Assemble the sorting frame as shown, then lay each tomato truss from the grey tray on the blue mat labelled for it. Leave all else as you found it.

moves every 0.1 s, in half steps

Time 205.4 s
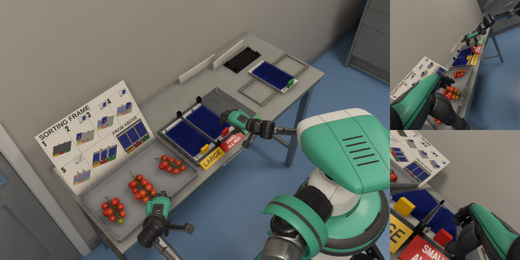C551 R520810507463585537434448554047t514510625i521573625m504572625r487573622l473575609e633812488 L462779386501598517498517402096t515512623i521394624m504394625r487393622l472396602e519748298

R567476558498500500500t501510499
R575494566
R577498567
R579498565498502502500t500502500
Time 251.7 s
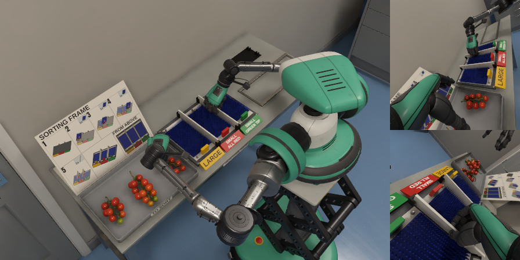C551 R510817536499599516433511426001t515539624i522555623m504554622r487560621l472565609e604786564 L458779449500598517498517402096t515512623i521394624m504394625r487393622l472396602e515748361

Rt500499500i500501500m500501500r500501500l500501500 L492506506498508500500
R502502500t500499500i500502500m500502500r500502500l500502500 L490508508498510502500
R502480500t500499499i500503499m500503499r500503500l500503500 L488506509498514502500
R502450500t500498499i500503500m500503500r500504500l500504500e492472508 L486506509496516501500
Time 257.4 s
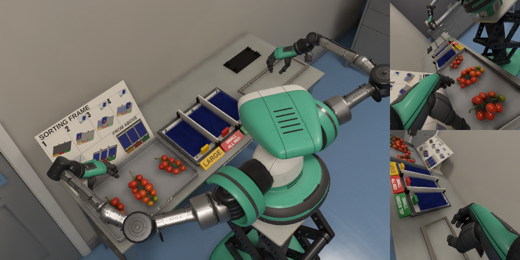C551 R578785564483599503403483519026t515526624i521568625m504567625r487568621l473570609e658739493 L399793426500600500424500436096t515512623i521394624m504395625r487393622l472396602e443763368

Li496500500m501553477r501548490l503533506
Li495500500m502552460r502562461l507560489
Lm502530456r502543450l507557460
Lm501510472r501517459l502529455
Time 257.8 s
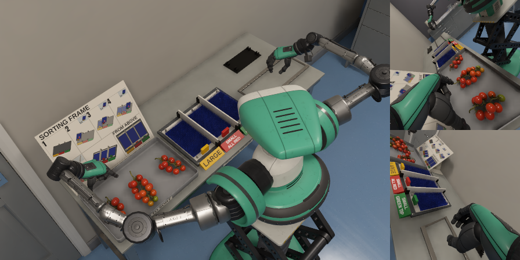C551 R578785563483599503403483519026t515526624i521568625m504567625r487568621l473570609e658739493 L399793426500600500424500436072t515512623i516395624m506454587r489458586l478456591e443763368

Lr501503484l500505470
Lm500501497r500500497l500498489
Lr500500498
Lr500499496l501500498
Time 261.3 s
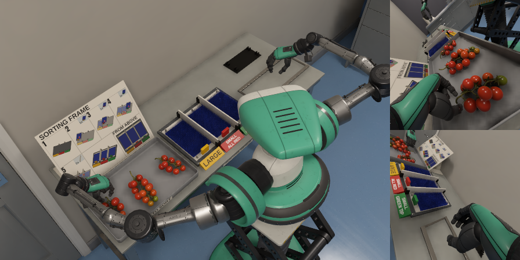C551 R578785563483599503403483519026t515526624i521568625m504567625r487568621l473570609e658739493 L395822429500600500424500434010t515471625i515436626m506456574r490460566l479461560e444773373

hold
Lt500495500i500503500
Lt500493500i501505500
Lt500493500i501506500
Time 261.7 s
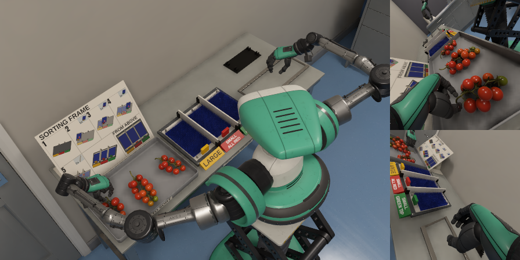C551 R578785563483599503403483519026t515526624i521568625m504567625r487568621l473570609e658739493 L395822429500600500425500434005t515467625i515438626m506457574r490460566l479461560e444773373

Lt500494500i501506500
Lt500494500i500506500
Lt500494500i500506500
L500498500502500500500t500495499i501506499
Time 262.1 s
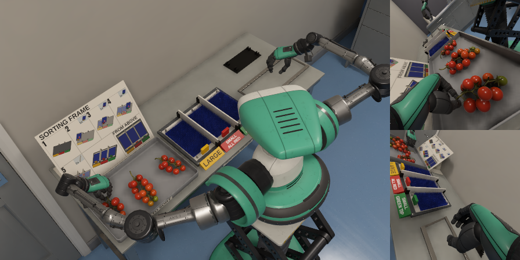C551 R578785563483599503403483519026t515526624i521568625m504567625r487568621l473570609e658739493 L395822429500600500425500434000t515460625i516445626m506457574r490460566l479461560e444773373

L502488498507500506500t500494498
L505476495512500511500t500492497i501506497m500500497r500500497l500500497
L506462491521500517500i501506497
L507452489526500520500t501493497i501507497m500500497r500500497l501500497e519472424
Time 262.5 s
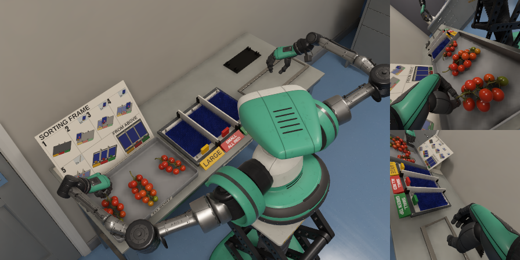C551 R578785564483599503403483519026t515526624i521568625m504567625r487568621l473570609e658739493 L395816428490599511425500434000t515458624i516446625m506456572r490460563l479461557e446771364

L507448487528502523500t501493497i501508497m500500497r500500497l501499498
L507448485530502523500t501492497m500500497l501499498
L509446486530500521500m500500497r500500497l500500498
L511442486528500521500m500500497r500500497l500500498
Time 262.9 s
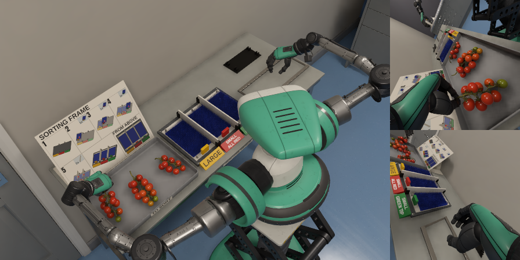C551 R578785563483599503403483519026t515526624i521568625m504567625r487568621l473570609e658739493 L396804426473591531424500435000t515458624i516446625m506456568r490460560l479460555e452763348

L511432486528500523500m500500497l500500498
L509424486526500520500m500500497r500499497l500499498
L508416483524500520500
L508418483525500518500t501493498m500499497l500499498
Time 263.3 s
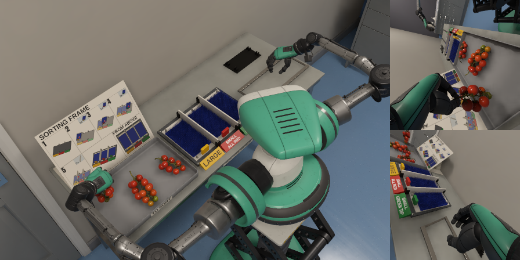C551 R578785563483599503403483519026t515526624i521568625m504567625r487568621l473570609e658739493 L398787423458578547425499434000t515458624i516447625m506456565r490459557l478459552e461753337

L507432487519500515500
L506452491514502511500r500499499l500499499
L503476495
L500492498502500500500
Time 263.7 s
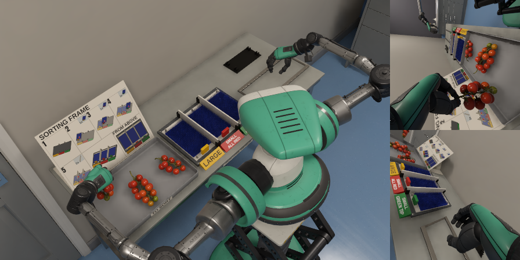C551 R578785563483599503403483519026t515526624i521568625m504567625r487568621l473570609e658739493 L399778422454571554424500435000t515458624i516447625m506455563r490458556l478458551e466749332

Lr499498499
hold
hold
hold
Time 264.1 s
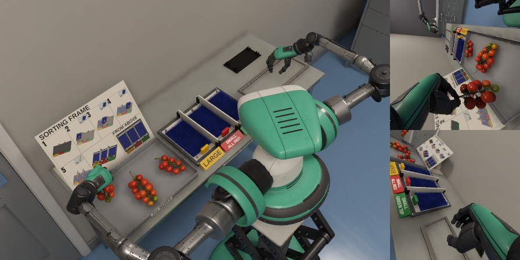C551 R578785563483599503403483519026t515526624i521568625m504567625r487568621l473570609e658739493 L399778422454571554424500435000t516458624i516447625m506455563r490457556l478458551e466749332

L517500514
L538500533500498500500
L560498553500496500500
L576496564
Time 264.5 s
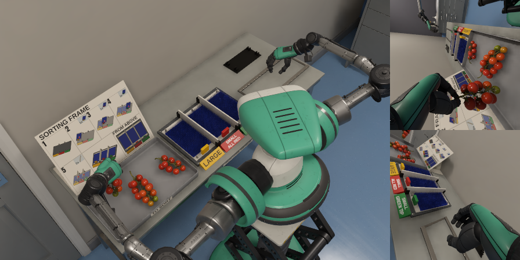C551 R578785563483599503403483519026t515526624i521568625m504567625r487568621l473570609e658739493 L408778431453571552426500433000t516458624i516447625m506455563r490457556l478458551e467748331

L583494568500496500500
L582496570502496500500
L582498572502496500500
L584500573
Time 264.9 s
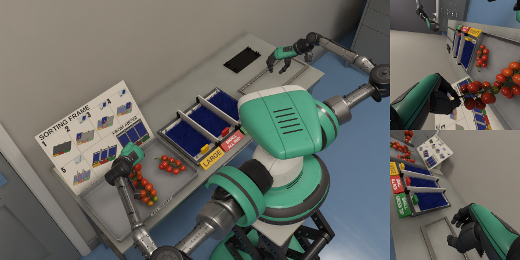C551 R578785563484599503403483519026t515526624i521568625m504567625r487568621l473570609e658739493 L426778446451571551428500431000t516458624i516447625m506455563r490457556l478458551e467747332

L582498572500496500500
L580498570
L582498570500496498500
L584498573502496498500
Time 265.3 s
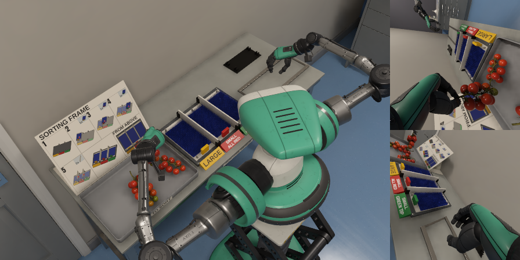C551 R578785563484599503403483519026t515526624i521568625m504567625r487568621l473570609e658739493 L443778462450571549430500429000t516458624i516447625m506455563r490457556l478458551e458755340

L583496575502496500500e443576589
L583496575500496500500
L584494571502496500500
L585494569502494500500
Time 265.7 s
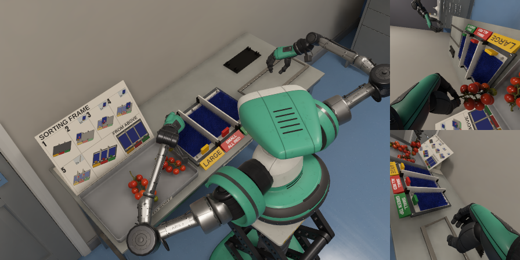C551 R578785564484599503403483519026t515526624i521568625m504567625r487568621l473570609e658739493 L461777478448571548432500427000t516458624i517447625m506455563r490457556l478458551e446771362

L585494569
L582496570500496500500
L583498568500496500500
L583500566502496500500
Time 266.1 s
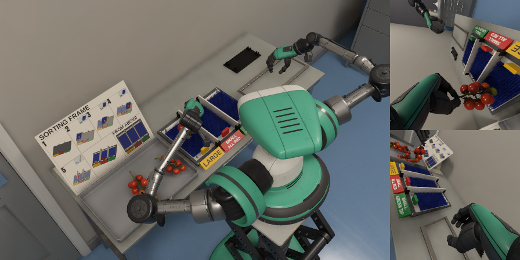C551 R578785564484599503403483519026t515526624i521568625m504567625r487568621l473570609e658739493 L479777494446571546435500424000t516458624i517447625m506455563r490457556l478458551e443777391

L583500568502496500500
L582500570500496500500
L582498570500496500500
L580496570
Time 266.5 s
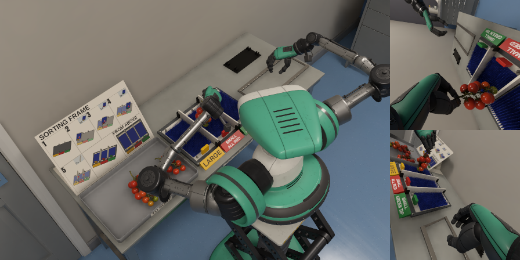C551 R578785564484599503403483519026t515526624i521568625m504567625r487568621l473570609e658739493 L497776510445571544438500422000t516458624i517447625m506455563r490457556l478458551e450777417

L580496570502498500500
L582498570502496500500
L582500572500496500500e565476583
L582500572500496500500e569474573
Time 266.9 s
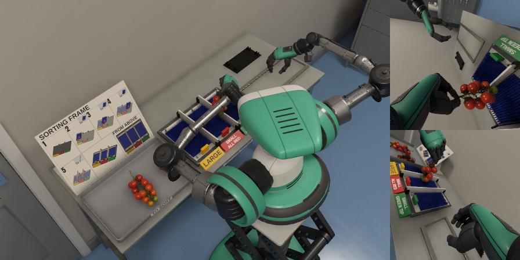C551 R578785564484599503403483519026t515526624i521568625m504567625r487568621l473570609e658739493 L515776526443571542440499420000t516458624i517447625m506455563r490457556l478458551e463772437

L582498572e569462565
L579504569500498498500e562442553
L554526551e538448531
L525550532499500496500e514466511
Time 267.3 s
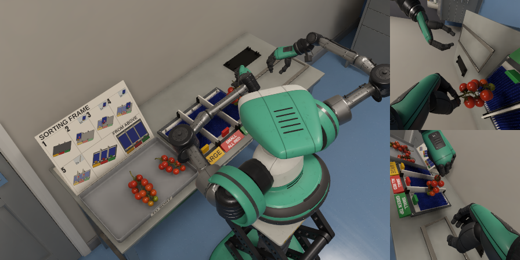C551 R578786564483599503403483519026t515526624i521568625m504567625r487568621l473570609e658739493 L529780539442571540442499418000t516458624i517447625m506455563r490457556l478458551e476762449

L497560524498500491500e496476499
L478554524496500491500e487478493
L464542533492500488500e489482493
L458530542491502486500e493498496
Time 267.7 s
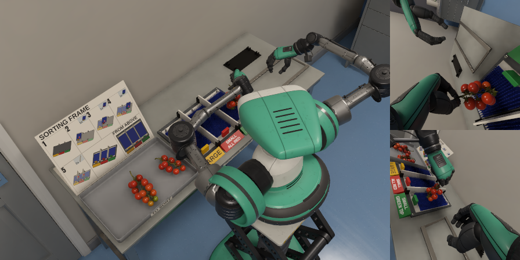C551 R578785563483599503403483519026t515526624i521568625m504567625r487568621l473570609e658739493 L525791545447576537443500418000t516458624i517447625m506455563r490457556l478458551e476757449

L457526545493502486500
L457530544492500488500
L460534538491500488500
L468540532491500486500
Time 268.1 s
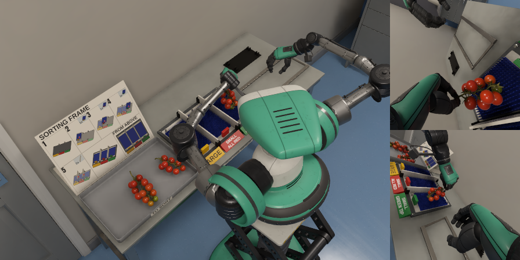C551 R578785564483599503403483519026t515526624i521568625m504567625r487568621l473570609e658739493 L516798554455583531442500418000t515457624i517448625m506455563r490457556l478458551e476761450

L473546527492500488500
L477548521494500488500
L482548516494500488500
L485544513494500490500t501495498i500503499
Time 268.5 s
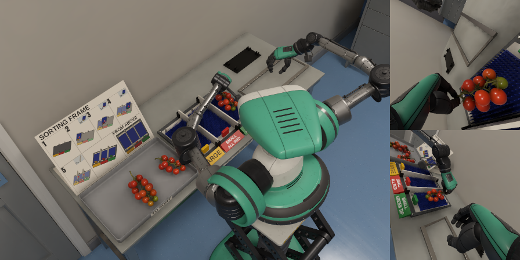C551 R578785564483599503403483519026t515526624i521568625m504567625r487568621l473570609e658739493 L512809558462589527442500418000t515456624i517449624m506455563r490457556l478458551e479767450

L492536508494500492500t501498499i500501500m500500501r500501501l501501501
L497528505495500495500t501499500i500500501m500501503r500501503l501501502
L500514502i500501500m500501504r500501503l501501503
L500504500500500498500t499499500r500501503
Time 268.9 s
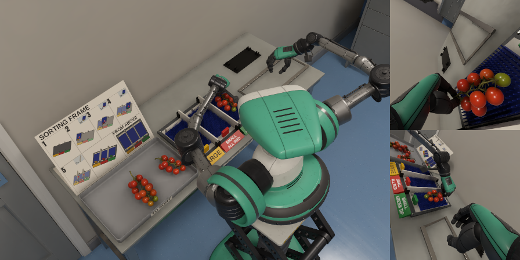C551 R578785564483599503403483519026t515526624i521568625m504567625r487568621l473570609e658739493 L511814559465591524442500418000t516457624i517448625m506456566r490458559l479459553e481770451

Lt500497499i501503499m500500502
Ll500500501
Lt500497499
hold
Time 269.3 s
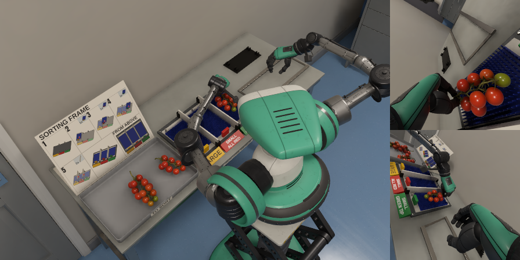C551 R578785564483599503403483519026t515526624i521568625m504567625r487568621l473570609e658739493 L511814559466591524442500418000t515457624i517447626m506456567r490459560l478459554e481770451

hold
hold
L498498498
hold
hold
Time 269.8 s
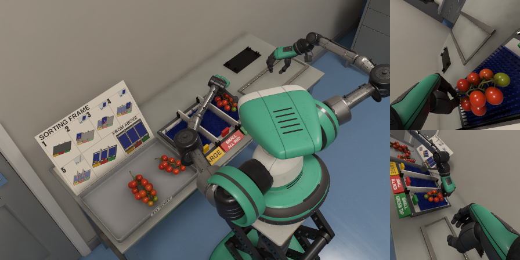C551 R578785564483599503403483519026t515526624i521568625m504567625r487568621l473570609e658739493 L511814559466591524442500418000t515457624i517447626m506456568r490459560l478459554e480770451

hold
Lt500499500i500502499m500500501r500500501l501501501
Lt500505500i499497499m500500503r500500502l500500502
Lt500512501i498491500m500500506r500499503l500500503
Lt500513500i498490500r500499503l500500503
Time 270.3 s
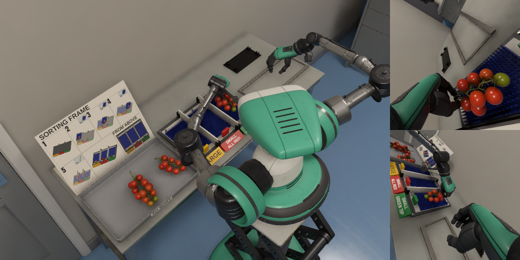C551 R578785563483599503403483519026t515526624i521568625m504567625r487568621l473570609e658739493 L511814559466591524442500418000t515464624i516441625m506456572r490458563l478460557e480770451

Lr500500502
Lm500500501
Li500498500r500501501l500501501
hold
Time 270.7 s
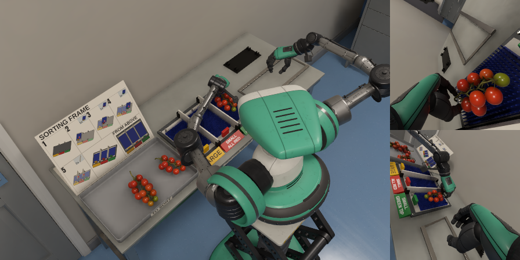C551 R578785564483599503403483519026t515526624i521568625m504567625r487568621l473570609e658739493 L511814559466591524442500418009t515471624i515436625m506456574r490459565l478461559e480770451

Lr500501501
Lr500501501l501500501
L498484500e496478501
L496460501e493458503
L490436498e490454500
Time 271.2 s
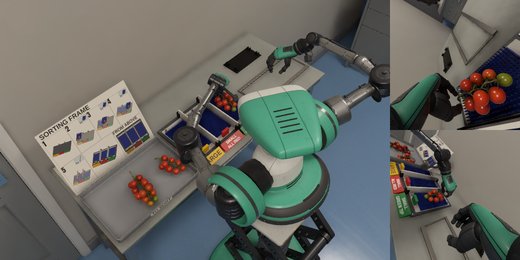C551 R578785564483599503403483519026t515526624i521568625m504567625r487568621l473570609e658739493 L510810559466591524442500418010t515471624i515436625m506456574r490460566l479461560e480765451

L481416492498500498500e483446494
L461418473497502495500e461446481
L438446447494502492500e434470456
L421472431492502490500e421494441
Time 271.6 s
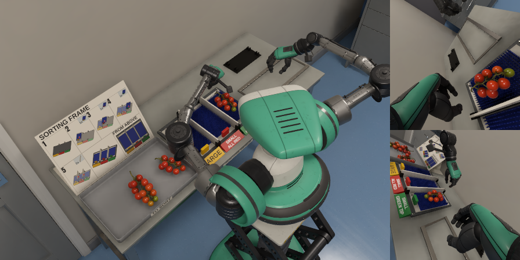C551 R578785564483599503403483519026t515526624i521568625m504567625r487568621l473570609e658739493 L503795553469592523442500419010t515471624i515436625m506456574r490460566l479461560e471756446

L419486424490502490500e423504433
L419494424490502490500e431512433
L418494426490502490500e440522431
L417494425490502490500e448520433
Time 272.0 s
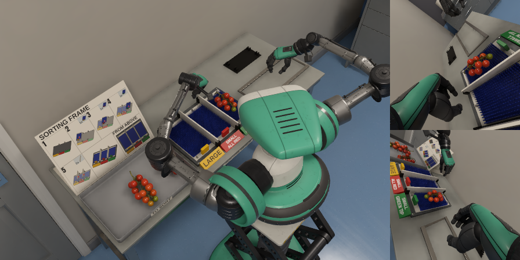C551 R578785564483599503403483519026t515526624i521568625m504567625r487568621l473570609e658739493 L485792536476595518441501420010t515471624i515436625m506456574r490460566l479461560e455758431

L417496425488502489500e454514430
L417496425488500489500
L417498425490500490500
L417498425490502490500
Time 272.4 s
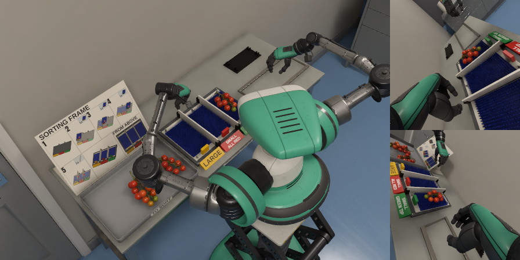C551 R578785563483599503403483519026t515526624i521568625m504567625r487568621l473570609e658739493 L468791520484598512440500420010t515471624i515436625m506456574r490460566l479461560e447761415

L418496426491502488500
L418494426491502488500e482504445
L418494428490502490500e485496447
L418494428490502490500
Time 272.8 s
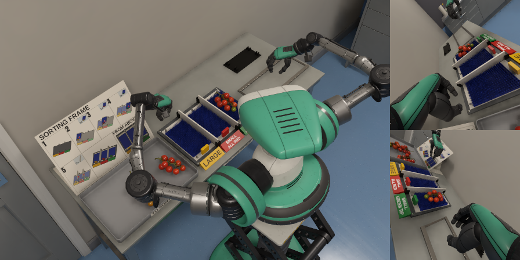C551 R578785563483599503403483519026t515526624i521568625m504567625r487568621l473570609e658739493 L451790503493600506439501421010t515471624i515436625m506456574r490460566l479461560e443762402

L418496426490502490500
L429496434492500492500
L448496449493500494500
L468498468495502495500
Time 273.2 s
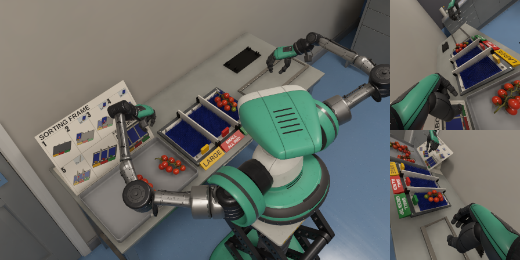C551 R578785563483599503403483519026t515526624i521568625m504567625r487568621l473570609e658739493 L436789489499600501438500421010t515471624i515436625m506456574r490460566l479461560e441762394

L487500487
hold
hold
hold
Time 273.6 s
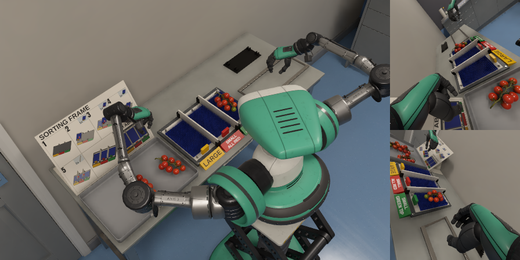C551 R578785564483599503403483519026t515526624i521568625m504567625r487568621l473570609e658739493 L435789487500600500438500422010t515471624i515436625m506456574r490460566l479461560e441763394

B496501500
B484504500
B469506501
B460507501
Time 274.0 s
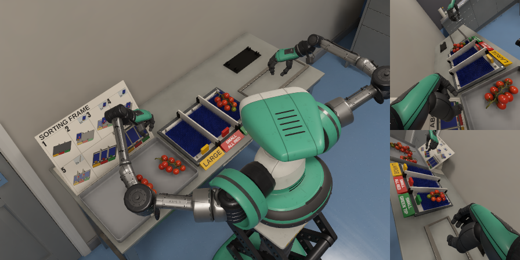C551 R580786559484599502403484519026t515526624i521568625m504567625r487568621l473570609e662739487 L437790482501600499438500422010t515471624i515436625m506456574r490460566l479461560e445763388

B459508501
B468507501
B484503501
hold
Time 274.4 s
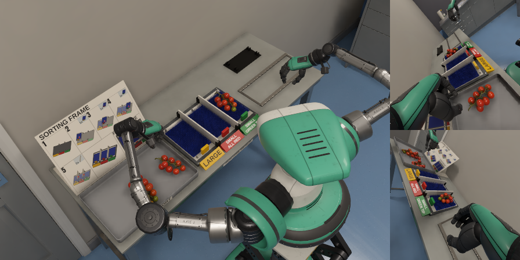C551 R590784544483598504403482518026t515526624i521568625m504567625r487568621l473570609e669739476 L447787467500600501438501422010t515471624i515436625m506456574r490460566l479461560e453762376

hold
hold
hold
hold
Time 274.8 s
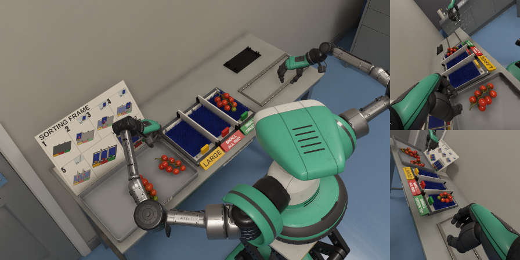C551 R588786547484599503403483518026t515526624i521568625m504567625r487568621l473570609e669739476 L445789470500600500438500422010t515471624i515436625m506456574r490460566l479461560e453762377

hold
hold
hold
hold
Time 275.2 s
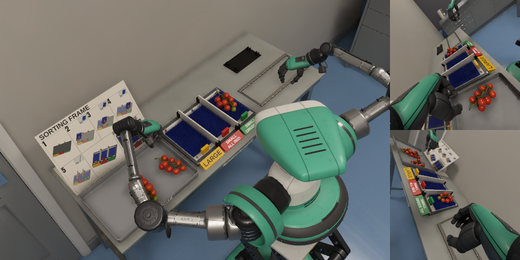C551 R588786547484599503403483518026t515526624i521568625m504567625r487568621l473570609e669739476 L446789470500600500438500422010t515471624i515436625m506456574r490460566l479461560e453763376

L498516502
L490536508
L484558517
L481570522
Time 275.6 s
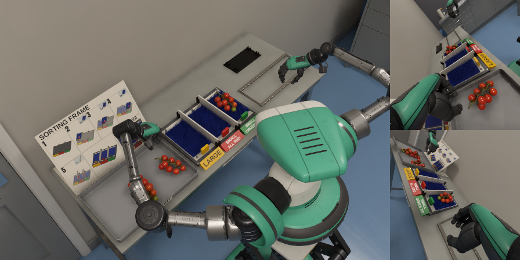C551 R588785546483599503403483518026t515526624i521568625m504567625r487568621l473570609e669739476 L444796471500600500438500422010t515471624i515436625m506456574r490460566l479461560e453765378

L486562517
L493540511
L497518505
hold
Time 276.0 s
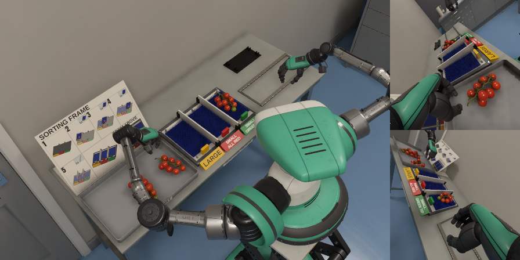C551 R588785546483599503403483518026t515526624i521568625m504567625r487568621l473570609e669739476 L441806474501600500438500422010t515471624i515436625m506456574r490460566l479461560e454769381

hold
hold
L503522497
L505544495500502500500
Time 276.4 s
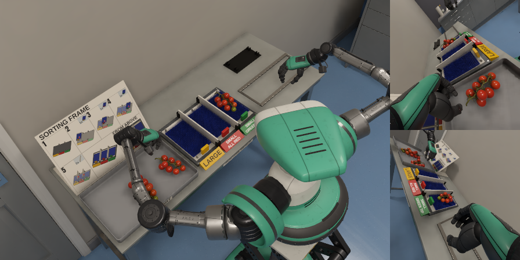C551 R588785546483599503403483518026t515526624i521568625m504567625r487568621l473570609e669739476 L442808474500600500438500422010t515471624i515436625m506456574r490460566l479461560e454770381

L505556497e501516494
L502556498500502500500
L500548498
L500536498
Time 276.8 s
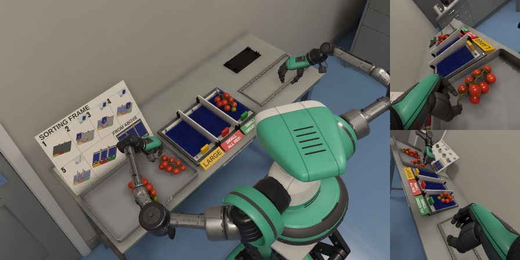C551 R588785546483599503403483518026t515526624i521568625m504567625r487568621l473570609e669739476 L442821474500600500437500423010t515471624i515436625m506456574r490460566l479461560e455774380

L500520498
hold
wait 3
Lt500498500i500502500
Lt500496500i500504500
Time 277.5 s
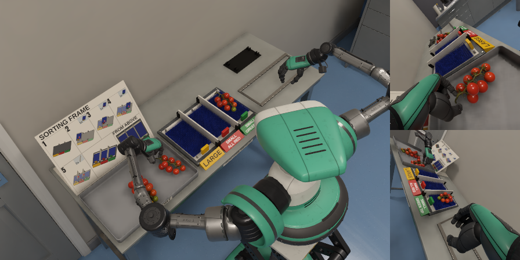C551 R588785546483599503403483518026t515526624i521568625m504567625r487568621l473570609e669739476 L442822473500600500437500423010t515471624i515436625m506456574r490460566l479461560e455775380

Lt500496500i500504500
Lt500496500i500504500
Lt500496500i500504500
Lt500496500i500505500
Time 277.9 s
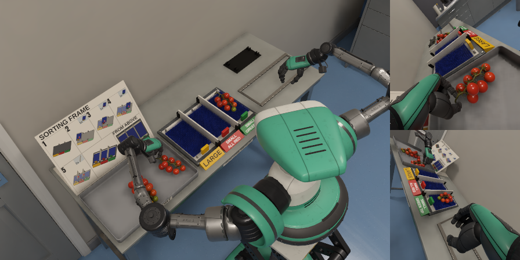C551 R588785546483599503403483518026t515526624i521568625m504567625r487568621l473570609e669739476 L442822473500600500437500423002t515466624i516441625m506456574r490460566l479461560e455775380

Lt500496500i500505500
Lt500496500i501505500
Lt500496500i501505500
Lt500496500
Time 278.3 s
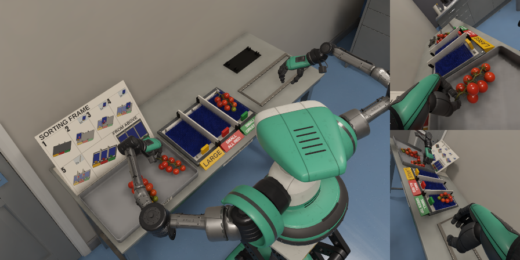C551 R588785546483599503403483518026t515526624i521568625m504567625r487568621l473570609e669739476 L442822473500600500437500423000t515461624i516446626m506456574r490460566l479461560e455775380

L500498500t500496500
L504488499505500507500t500497499i500505498l500500499
L507474497511500513500i501506498m500500497r500500498l500500498
L508460494518500521500t500494498i501507498r500500497l500500497
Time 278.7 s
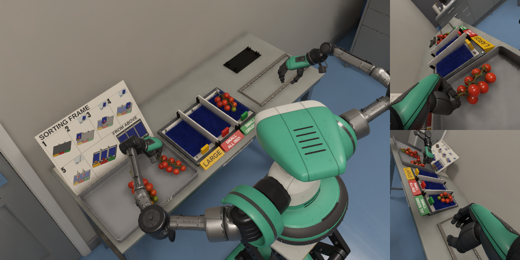C551 R588785546483599503403483518026t515526624i521568625m504567625r487568621l473570609e669739476 L443820473495600504437500423000t515460625i517448626m506456573r490460565l479461559e454774376

L510452490521500525500t501494498m500500497r500500497
L512450491522500528500m500500497r500499498l501499498
L514450491525500526500
L514446493525502526500
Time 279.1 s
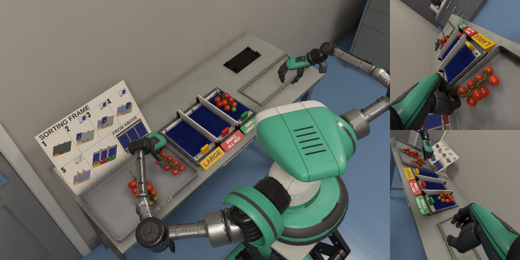C551 R588785546483599503403483518026t515526624i521568625m504567625r487568621l473570609e669739476 L445809472475595520437500422000t515460624i517449626m506456569r490459562l479460556e453771364

L512442492522502528500e501478453
L514434491523500526500t501494498m500500499r500500499l500500499e502474455
L515428489521500523500t501493498i501506498r500500498l500500498
L515420489519500523500t501492498i501507498m500500498r500499498
